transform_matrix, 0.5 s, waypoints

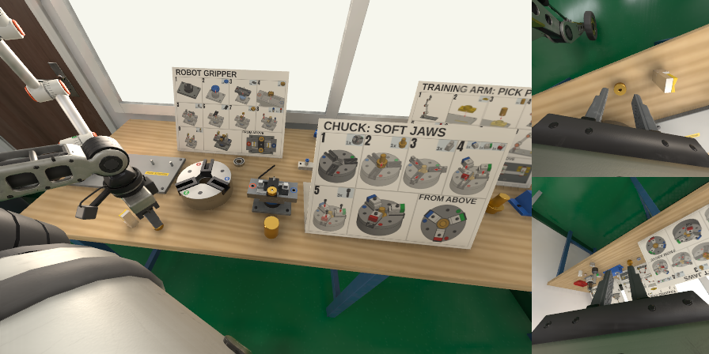R 280 -410 331, 57 0 -82, 0 100 0, 26. L 218 439 51, 0 0 -100, 21 98 0, 42. Base. Head 29 46. Camera 111 39 498, 61 34 -72, 48 -88 0
right matrix: -0.824 0.003 0.567 0.280 0.004 1.000 0.000 -0.410 -0.567 0.002 -0.824 0.331; gripper: 0.026
left matrix: -0.977 0.211 -0.001 0.218 0.211 0.977 -0.003 0.439 0.000 -0.003 -1.000 0.051; gripper: 0.042
base: 0.000 0.000 0.000
head: 0.501 0.798

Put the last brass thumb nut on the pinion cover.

right matrix: -0.824 0.003 0.567 0.280 0.004 1.000 0.000 -0.411 -0.567 0.002 -0.824 0.331
left matrix: -1.000 -0.029 0.000 0.219 -0.029 1.000 -0.002 0.438 0.001 -0.002 -1.000 0.026
